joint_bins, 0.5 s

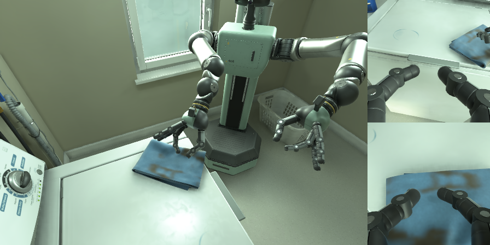R joints 111 -6 -120 35 -51 -4 -136, 898 -50 1004, 82 -7 -57, 0 -99 12, 20, tips 0 -20 145, 23 103 129, 0 18 147, -23 102 129. L joints 126 42 -130 72 -9 24 -158, 827 236 1086, 73 -56 -38, -61 -79 0, 22, tips 0 20 145, 23 -103 129, 0 -19 147, -23 -101 131. Torso joints 538. Camera 1307 128 1537, -68 -29 -67, -37 93 -3

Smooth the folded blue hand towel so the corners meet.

124 153 117 142 148 123 114 41 128 128 128 128 128 128 128 128 128 128 128 128 128 128 128 128 128 128 128 44 128 128 128 128 128 128 128 128 128 128 128 128 128
